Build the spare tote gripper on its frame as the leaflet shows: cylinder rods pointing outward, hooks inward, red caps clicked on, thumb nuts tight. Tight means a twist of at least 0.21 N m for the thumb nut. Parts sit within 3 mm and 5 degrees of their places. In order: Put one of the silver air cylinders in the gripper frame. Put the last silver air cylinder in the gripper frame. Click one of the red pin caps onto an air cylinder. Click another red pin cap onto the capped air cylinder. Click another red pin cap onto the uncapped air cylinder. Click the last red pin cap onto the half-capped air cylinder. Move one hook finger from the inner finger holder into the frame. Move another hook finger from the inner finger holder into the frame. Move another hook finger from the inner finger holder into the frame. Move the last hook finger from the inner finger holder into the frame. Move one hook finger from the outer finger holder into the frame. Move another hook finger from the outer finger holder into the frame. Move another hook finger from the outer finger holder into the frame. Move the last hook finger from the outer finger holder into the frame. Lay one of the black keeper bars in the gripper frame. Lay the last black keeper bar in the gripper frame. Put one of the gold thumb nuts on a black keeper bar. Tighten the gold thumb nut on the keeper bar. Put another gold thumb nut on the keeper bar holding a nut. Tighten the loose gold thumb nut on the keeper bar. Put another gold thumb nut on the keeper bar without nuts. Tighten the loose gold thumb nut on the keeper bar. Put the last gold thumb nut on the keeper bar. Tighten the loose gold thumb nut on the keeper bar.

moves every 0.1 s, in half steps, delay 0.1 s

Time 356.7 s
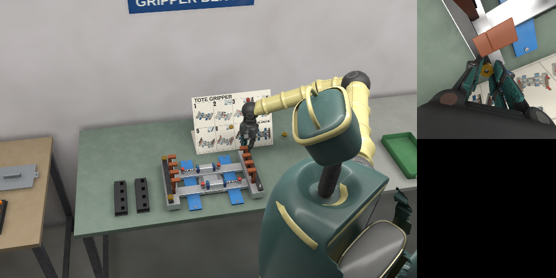C543 R558873636500600500420500560023e658757610

R501498497500598500500e502502499
R501498497502588499500
R501498497502564499500e502502499
R499498498502540499515
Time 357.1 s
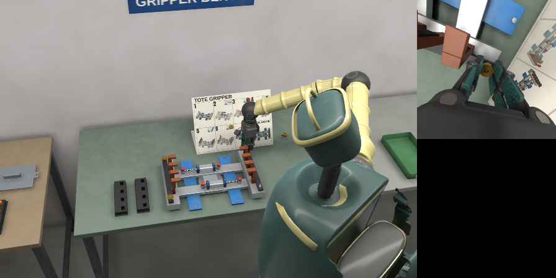C543 R558873636500600499475501597023e659757610

R499498498500518500510
hold
hold
R499498498502480499500
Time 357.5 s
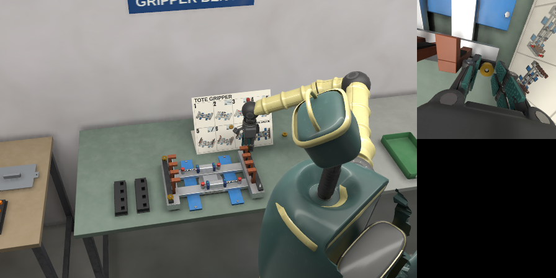C543 R558873636500600499488501599033e659757610

R499496498502440499500e504502500
R499496498500408500500
R502500499498400501500
R499502498500400500500e502504499
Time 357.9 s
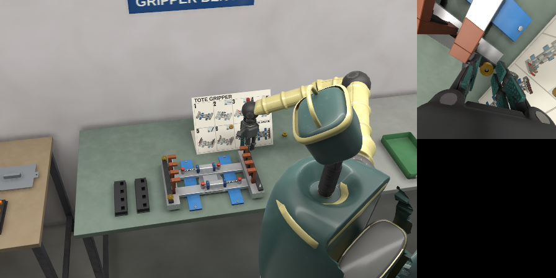C543 R558872636500600500442500581033e659757610

R497498499500398500500
R499498498499400498500
R500496500500400500500e500498500
R499498498500400500500
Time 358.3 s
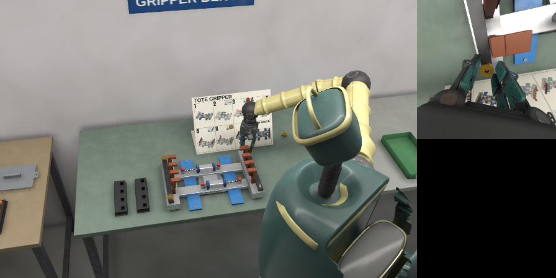C543 R558872636500600500402500517033e659756610

R499500498499398498500e500500500
R500498500499400498500
R500500500499400498500e500500500
R497498499500398500500
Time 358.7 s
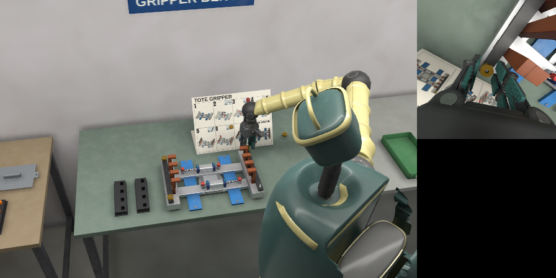C543 R558872636500600500417500444033e659756610

R499498498500398500500e500500500
R499498498500398500500e500502500
R499500498499400498500
R499500498499398498500e498504501
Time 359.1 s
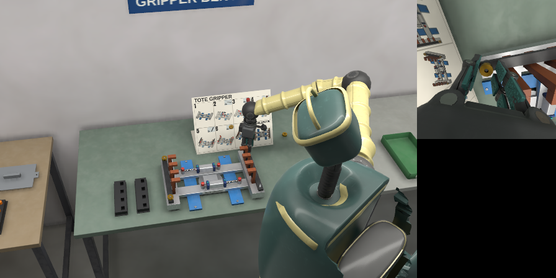C543 R558872636500600500480500402033e659756610

R499498498500400500500
R502498499498400501500
R500498500500400500500e500500500
R497500499500398500500
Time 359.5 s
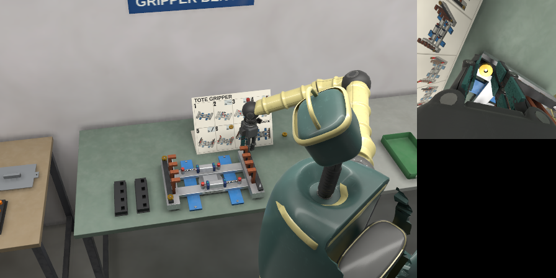C543 R558872636500600500554500416033e659756610

R499500498499398498500e500500500
R500498500499400498500
R499498498500398500500e500500500
R497498499500398500500
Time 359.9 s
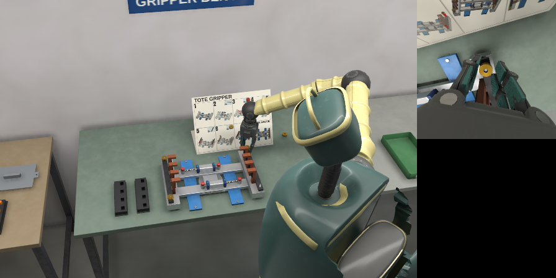C543 R558872636500600500598499478033e658756610

R499500498500398500500e500502500
R499498498500398500500
R502498499499402498500e500502500
R500498500499420498500
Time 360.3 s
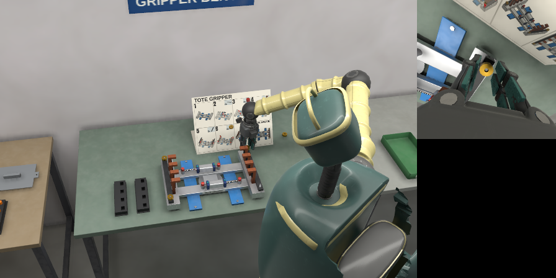C543 R558872636500600500585500552033e658756610

R499500498500444500482
R497498499500470500500
hold
hold
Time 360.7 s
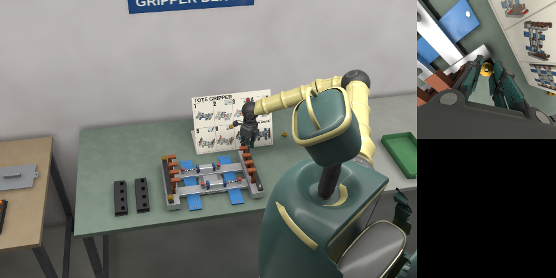C543 R558872636501600500561500579023e658755610

hold
R499498498500500500491
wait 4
R499500498
hold
hold
R499500498500544500500e508508499
R499500498501586502500
R500500500501600502500
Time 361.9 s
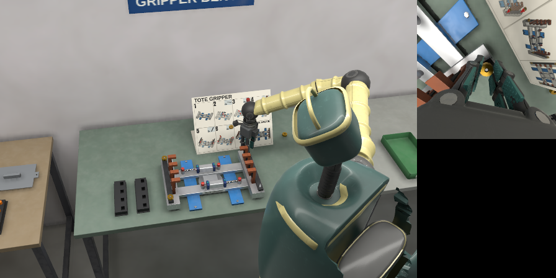C543 R558872636501600500571500571023e658756610

R499500498500602500500e499502498
R499500498500602500500
R499500498502602499500e502502499
R500500500502602499500
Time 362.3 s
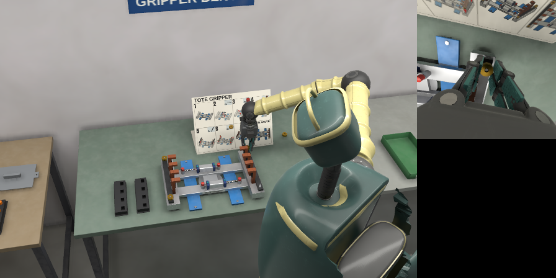C543 R558872636500600500600500501023e658756610

R500500500501602502500e500502500
R500500500500602500500
R502500499502602499500e502502499
R501500497503600501500
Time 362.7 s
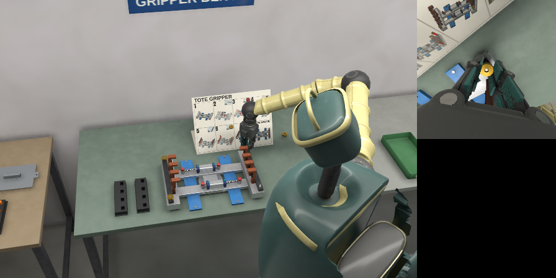C543 R558872636500600499572499431023e658756610

R501500497502600499500e504504500
R501500497500602500500
R501500497500602500500e500502500
R501500497502602499500
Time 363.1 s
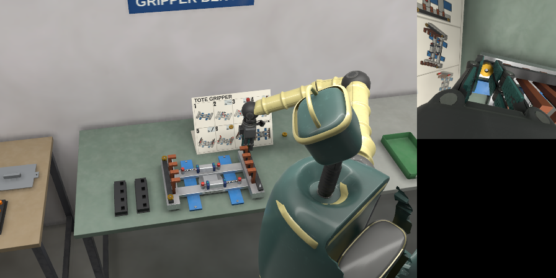C543 R558872636500600500504500400023e659756610

R501500497502602499500e500504500
R501500497500600500500
R501500497500600500500
R501500497502600499500e500500500
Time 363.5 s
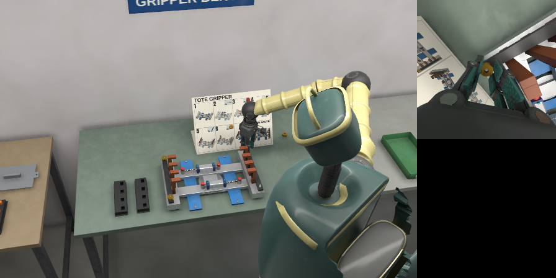C543 R558873636500600500432500426023e659757610

R501500497502600499500
R501500497500600500500e500504500
R501500497500600500500
R501500497500600500500e500502500
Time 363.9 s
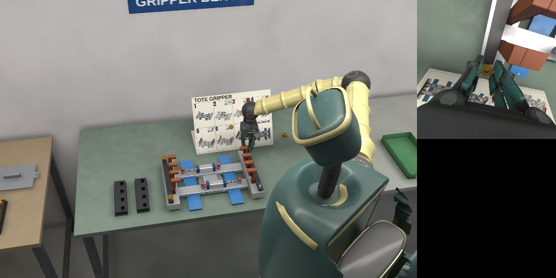C543 R558873636500600500400500494023e659757610

R501500497500602500500e500504500
R501500497502600499500
R501500497502602499500e500504500
R499500498501600502500
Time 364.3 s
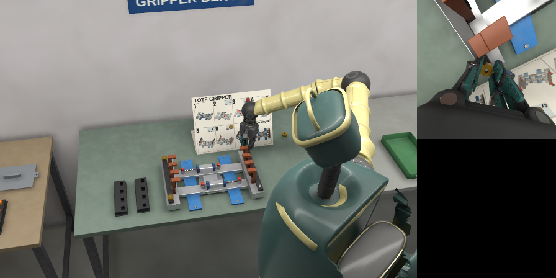C543 R558873636500600500424501566023e658757610

R501500497501588502500
R501500497502564499500e503502501
R499500498502540499515
R499500498500518500510
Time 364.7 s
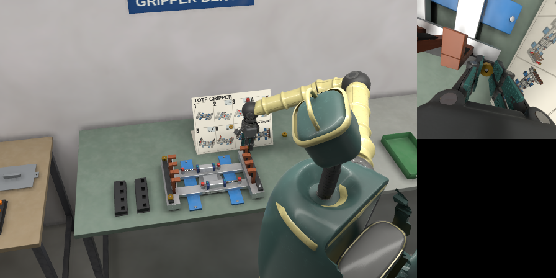C543 R558873636500600500479500598023e659757610

hold
hold
R499500498500480500500
R499500498500440500500
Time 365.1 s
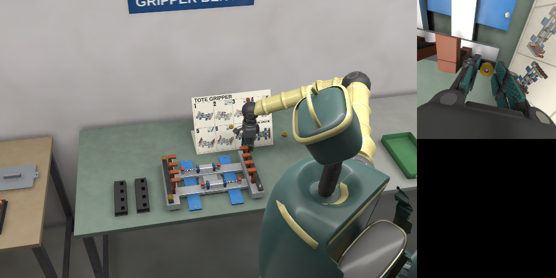C543 R558873636500600499487501599033e659758610

R499498498500410500500e502502499
R499498498500400500500
R499498498500398500500
R498498501500400500500e500498500
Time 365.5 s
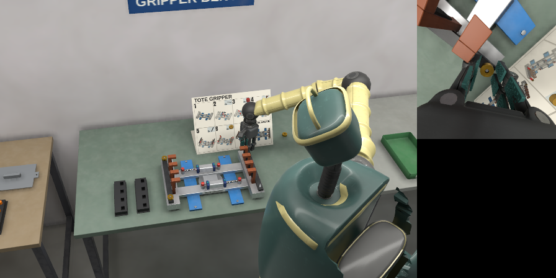C543 R558873636500600500434500575033e659757610

R500500500499400498500
R499500498499400498500e500500500
R497498499500400500500
R501500497500398500500e500502500
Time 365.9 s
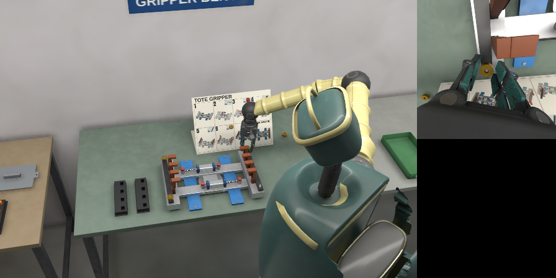C543 R558873636500600500400500507033e659757610

R500498500500398500500
R500498500499398498500e498504501
R499498498499400498500
R499500498500400500500
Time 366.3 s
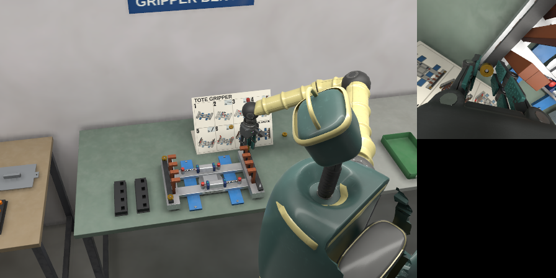C543 R558873636500600500424500435033e659757610

R497498499500398500500e500500500
R499498498500398500500
R501500497500400500500e500502500
R500498500500400500500
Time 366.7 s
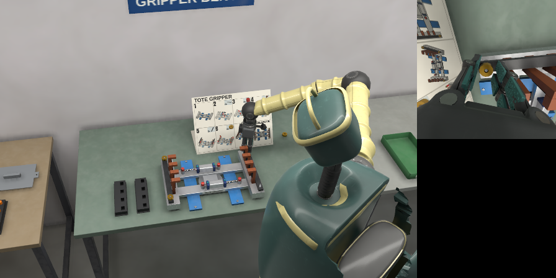C543 R558873636500600500491500400033e659757610

R500500500499400498500e500498500
R497498499499398498500
R499498498500398500500e500502500
R499498498500398500500
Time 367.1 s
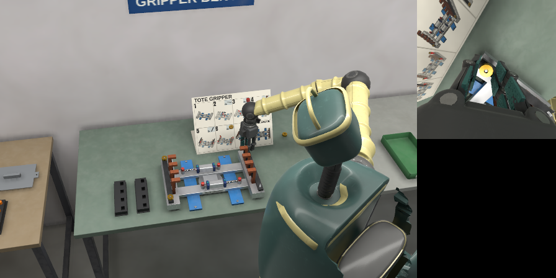C543 R558873636500600500562499422033e658756610

R501500497500400500500e500500500
R497498499500398500500e498506501
R500500500499400498500
R500500500499400498500
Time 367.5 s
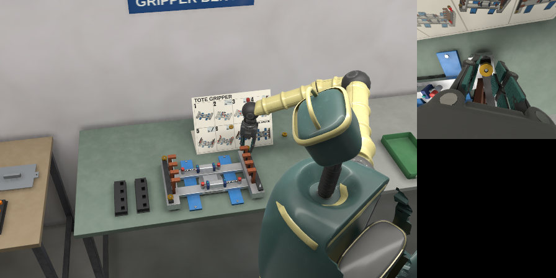C543 R558873636500600500599500489033e658757610

R499498498500400500500e500500500
R499498498500402500500
R501498497500420500500e500502500
R499498498500444500482
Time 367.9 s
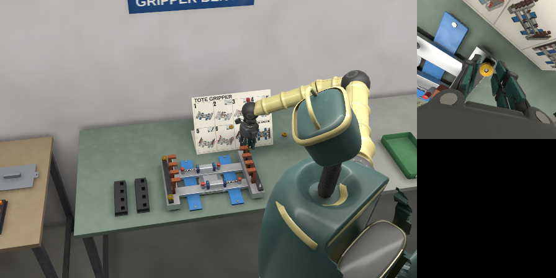C543 R558873636500600500580500560033e658756610

R500500500500470500500
hold
hold
R499498498500500500500
